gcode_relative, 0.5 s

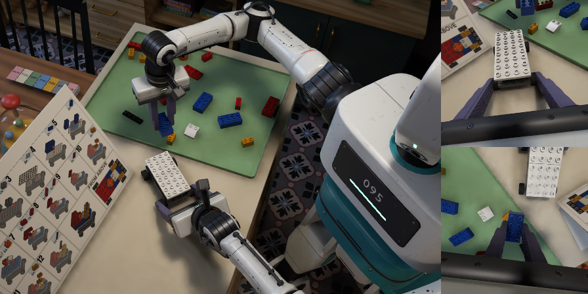R 315 -511 91, 0 -1 -100, 99 -12 0, 31. L 372 -330 20, -1 -77 -64, -100 1 0, 89. Base. Camera 658 230 1110, -34 -48 -81, -85 52 5

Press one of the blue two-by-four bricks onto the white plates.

T1 G91 G1 X55.8 Y97.1 Z15.9 A-0.2 B0.0 C4.4 S0.4
T2 G91 G1 X0.0 Y0.0 Z0.0 A0.0 B0.0 C0.0 S79.7
